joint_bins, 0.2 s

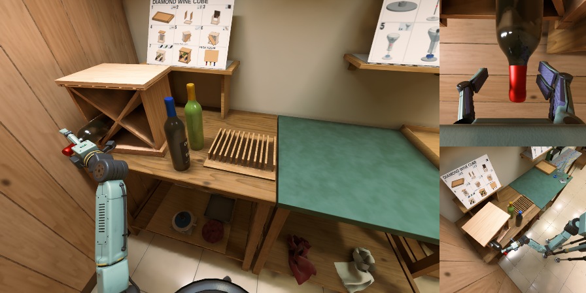R joints -73 41 49 107 20 -59 -133, 775 466 139, 63 78 0, 1 0 -100, 94. Torso joints 618. Base. Camera 241 -10 509, 78 -9 -63, -11 -99 0

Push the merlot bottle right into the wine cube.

107 119 129 151 112 126 145 199 129 128 128 128
